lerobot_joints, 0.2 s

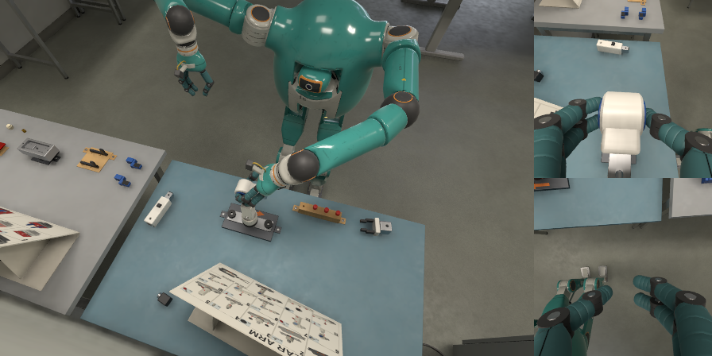R joints 98 114 -61 129 116 -93 133, 325 -362 302, 2 1 -100, -2 -100 -1, 24, tips 0 -21 146, 12 20 147, -12 20 147. L joints 111 30 -82 54 -50 60 -143, 609 -105 245, 0 -65 -76, -100 0 -1, 41, tips 0 29 145, 12 -30 146, -12 -30 146. Torso joints 444. Base. Camera 979 79 967, -50 -16 -85, -29 96 -1
{"right_j1.pos": 97.8, "right_j2.pos": 113.6, "right_j3.pos": -60.7, "right_j4.pos": 128.5, "right_j5.pos": 116.2, "right_j6.pos": -93.3, "right_j7.pos": 132.7, "right_grip.pos": 19, "right_thumb_x.pos": 0.0, "right_thumb_y.pos": -20.9, "right_thumb_z.pos": 145.8, "right_index_x.pos": 11.5, "right_index_y.pos": 19.9, "right_index_z.pos": 146.7, "right_middle_x.pos": -11.5, "right_middle_y.pos": 20.2, "right_middle_z.pos": 146.6, "left_j1.pos": 111.1, "left_j2.pos": 30.4, "left_j3.pos": -81.9, "left_j4.pos": 53.9, "left_j5.pos": -49.9, "left_j6.pos": 60.0, "left_j7.pos": -142.5, "left_grip.pos": 33, "left_thumb_x.pos": 0.0, "left_thumb_y.pos": 28.6, "left_thumb_z.pos": 144.6, "left_index_x.pos": 11.5, "left_index_y.pos": -29.9, "left_index_z.pos": 146.4, "left_middle_x.pos": -11.5, "left_middle_y.pos": -29.9, "left_middle_z.pos": 146.2, "t1.pos": 444.2, "forward.pos": 0.0, "left.pos": 0.0, "turn_left.pos": 0.0}

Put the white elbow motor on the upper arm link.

{"right_j1.pos": 97.8, "right_j2.pos": 113.6, "right_j3.pos": -60.7, "right_j4.pos": 128.5, "right_j5.pos": 116.2, "right_j6.pos": -93.3, "right_j7.pos": 132.7, "right_grip.pos": 19, "right_thumb_x.pos": 0.0, "right_thumb_y.pos": -20.9, "right_thumb_z.pos": 145.9, "right_index_x.pos": 11.5, "right_index_y.pos": 19.8, "right_index_z.pos": 146.7, "right_middle_x.pos": -11.5, "right_middle_y.pos": 20.1, "right_middle_z.pos": 146.6, "left_j1.pos": 110.7, "left_j2.pos": 30.6, "left_j3.pos": -82.0, "left_j4.pos": 54.4, "left_j5.pos": -50.1, "left_j6.pos": 59.6, "left_j7.pos": -142.5, "left_grip.pos": 21, "left_thumb_x.pos": 0.0, "left_thumb_y.pos": -1.9, "left_thumb_z.pos": 131.9, "left_index_x.pos": 11.5, "left_index_y.pos": -3.0, "left_index_z.pos": 137.5, "left_middle_x.pos": -11.5, "left_middle_y.pos": -3.9, "left_middle_z.pos": 138.2, "t1.pos": 444.3, "forward.pos": 0.0, "left.pos": 0.0, "turn_left.pos": 0.0}
